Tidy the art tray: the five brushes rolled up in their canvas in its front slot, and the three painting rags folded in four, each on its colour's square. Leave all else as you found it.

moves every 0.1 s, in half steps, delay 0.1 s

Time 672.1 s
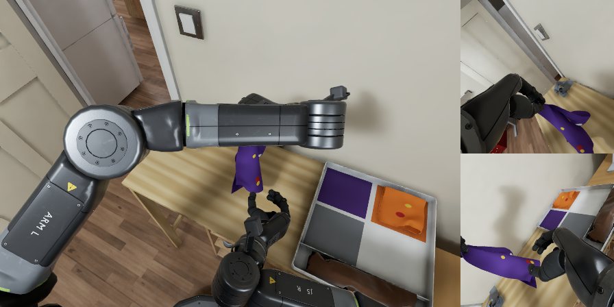C554 R514636315481536591596526510029t515525624i523569625m506569625r490540566l479539560e567632245 L507608346476594524564534432000t515459625i524449626m507453625r490457556l478459551e457564303

hold
hold
hold
hold
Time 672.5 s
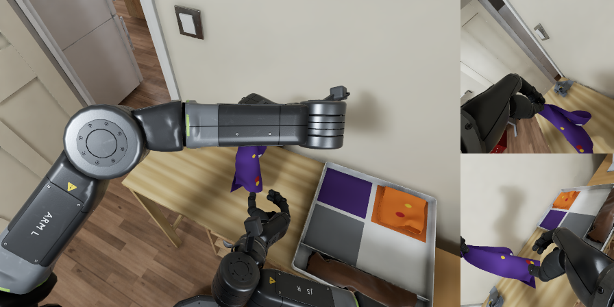C554 R514636315481536591596526510029t515525624i523569625m506569625r490540566l479539560e567632245 L507608346476594524564534432000t515459625i524449626m507453625r490457556l478459551e457564303

hold
hold
hold
hold
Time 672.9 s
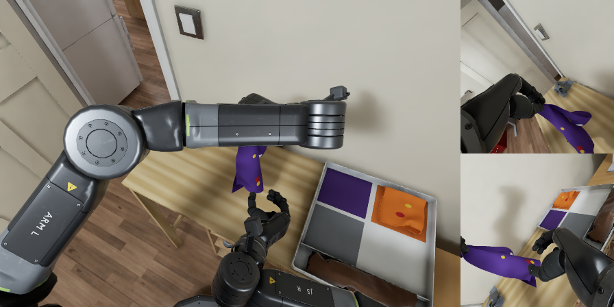C554 R514636315481536591596526510029t515525624i523569625m506569625r490540566l479539560e567632245 L507608346476594524564534432000t515459625i524449626m507453625r490457556l478459551e457564303

hold
hold
hold
hold
